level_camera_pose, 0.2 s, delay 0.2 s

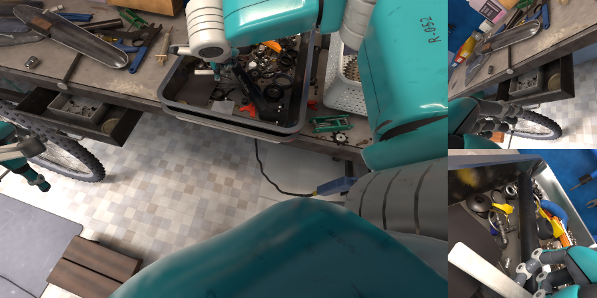R -8 294 349, 0 100 0, 28 0 96, 2, tips 10 21 72, 15 37 73, 4 29 44, -6 26 39, -14 26 35. L -241 227 104, 0 100 0, 49 0 -87, 63, tips 10 8 81, 14 -69 82, 3 -70 83, -8 -70 80, -19 -69 68. Camera 379, 0 88 48, 100 0 0
R498573337500600500528500596002t500500500i500500500m500500500r500500500l500500500 L440557276500600500549500413063t500500500i500500500m500500500r500500500l500500500

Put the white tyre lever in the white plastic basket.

R498569337500600500528500596000t504508496i499492495m500501498r500501498l500501500
